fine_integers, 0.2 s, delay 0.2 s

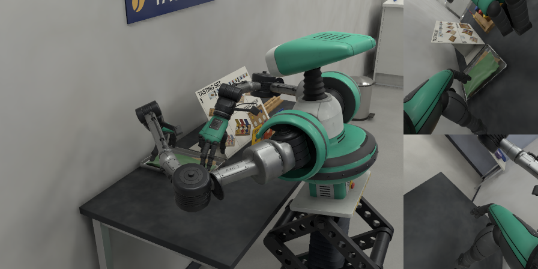R 337 132 988, 12 -4 -99, 0 100 -4, 96, tips 15 -12 123, 24 106 124, 6 106 125, -10 40 66, -21 39 59. L 520 166 991, 27 -3 -96, 1 100 -3, 96, tips 15 12 123, 24 -105 125, 7 -106 126, -10 -40 66, -22 -39 60. Base. Camera -282 1267 1676, 46 -78 -42, -87 -49 -3
33680,13250,98799,21,30174,-562,9600,1495,-1193,12305,2409,10627,12406,632,10616,12523,-976,4005,6579,-2128,3871,5926,52018,16571,99096,45,28652,-397,9600,1481,1173,12312,2392,-10513,12452,671,-10630,12560,-1017,-3990,6643,-2152,-3890,5956,0,0,0

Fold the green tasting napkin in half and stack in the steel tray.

28586,14200,101788,-39,30069,-244,9600,1496,-1211,12338,2401,10636,12447,626,10637,12520,-977,4009,6564,-2106,3872,5927,46694,19168,101972,11,28890,-119,9600,1488,1193,12338,2389,-10548,12455,666,-10652,12556,-1023,-3988,6652,-2128,-3893,5964,4,2,2
